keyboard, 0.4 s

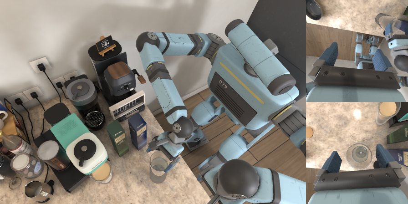R 41 795 252, -46 79 -40, -66 0 75, 94. L 185 608 97, 0 100 0, -52 0 86, 94. Camera 1076, 2 84 55, 100 -2 0

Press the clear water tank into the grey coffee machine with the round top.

R> f6 s1
